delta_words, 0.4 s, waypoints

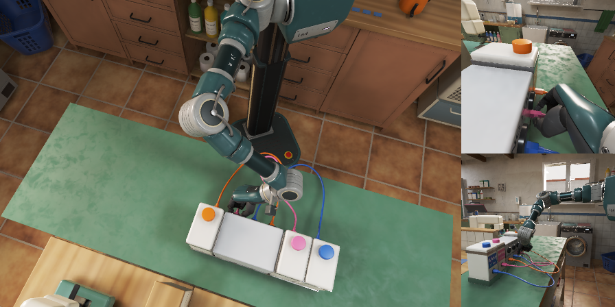R 23 995 204, -25 85 -47, -89 0 46, 2, tips 10 37 123, 15 62 126, 7 45 63, -10 43 56, -22 41 51. Base. Camera 1945, 0 92 39, 100 0 0

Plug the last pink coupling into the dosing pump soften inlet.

R down 1 away 4 tipnear 1 ccw 8 close 2t513533483i509459476m500499501r500500500l500500500 B500500500
